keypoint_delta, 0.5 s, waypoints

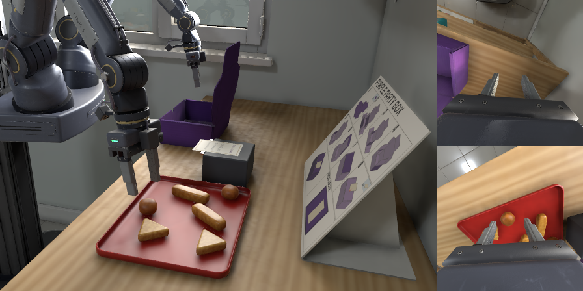R -136 371 688, 15 98 -9, 49 0 87, 61. L -66 328 1432, 17 99 0, -3 0 100, 50. Base. Camera 437, 2 38 93, 100 -5 0

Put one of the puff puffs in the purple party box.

R506547484505500504498499497 L500500500500500499500500499 B500500500
